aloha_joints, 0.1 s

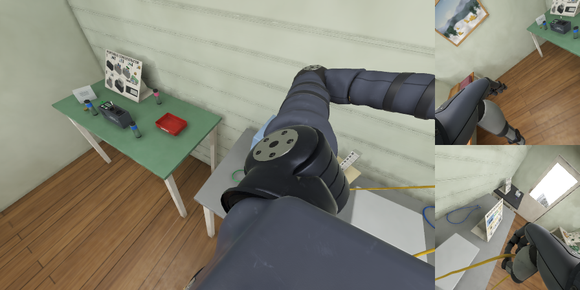R joints 46 77 115 128 -69 -73 -30, -290 -466 523, -13 -7 -99, -99 -5 13, 0, tips 17 41 107, 19 50 108, 7 45 63, -11 43 56, -22 42 51. L joints 71 52 -36 134 70 -114 62, 430 218 576, 0 0 -100, -100 0 0, 96, tips 15 12 123, 21 -106 124, 4 -106 125, -13 -107 122, -28 -104 102. Torso joints 937. Base. Head -58 50. Camera 91 -66 844, 34 -54 -77, -85 -53 0
[1.248, 0.907, -0.633, 2.335, 1.218, -1.986, 1.083, 1.00, 0.015, 0.012, 0.123, 0.021, -0.106, 0.124, 0.004, -0.106, 0.125, -0.013, -0.107, 0.122, -0.028, -0.104, 0.102, 0.802, 1.350, 1.999, 2.232, -1.213, -1.270, -0.516, 0.00, 0.017, 0.041, 0.107, 0.019, 0.050, 0.108, 0.007, 0.045, 0.063, -0.011, 0.043, 0.056, -0.022, 0.042, 0.051, 0.937, 0.000, 0.000, 0.000, -1.011, 0.872]

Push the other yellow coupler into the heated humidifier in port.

[1.246, 0.910, -0.632, 2.335, 1.218, -1.984, 1.082, 1.00, 0.015, 0.012, 0.123, 0.021, -0.106, 0.124, 0.004, -0.106, 0.125, -0.013, -0.107, 0.122, -0.028, -0.104, 0.102, 0.797, 1.348, 1.983, 2.226, -1.229, -1.287, -0.498, 0.00, 0.019, 0.051, 0.101, 0.021, 0.042, 0.102, 0.007, 0.045, 0.063, -0.010, 0.043, 0.056, -0.021, 0.041, 0.051, 0.937, 0.000, 0.000, 0.000, -1.008, 0.871]
